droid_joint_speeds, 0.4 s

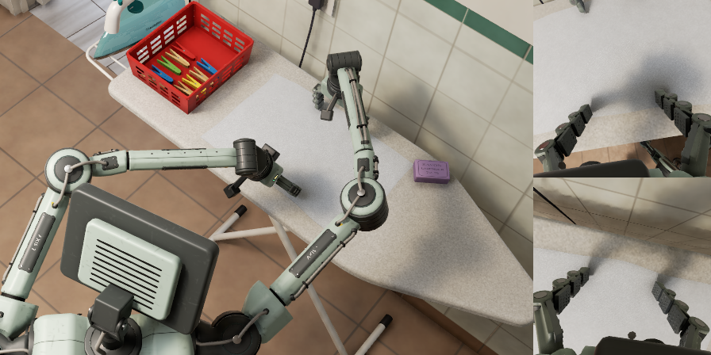R joints 116 52 -119 57 100 -85 47, 659 -520 893, 12 -12 -98, -71 -70 0, 110. L joints 112 -20 -98 69 -87 62 -132, 503 -347 897, 35 -35 -87, -71 -70 0, 110. Torso joints 266. Camera -446 -124 2397, 53 -11 -84, -10 -99 7

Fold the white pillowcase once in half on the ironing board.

[-0.02, 0.01, 0.00, 0.01, -0.01, 0.02, 0.00, 0.05, -0.02, -0.01, -0.01, -0.02, -0.01, -0.01, -0.01, 0.05, 0.000]
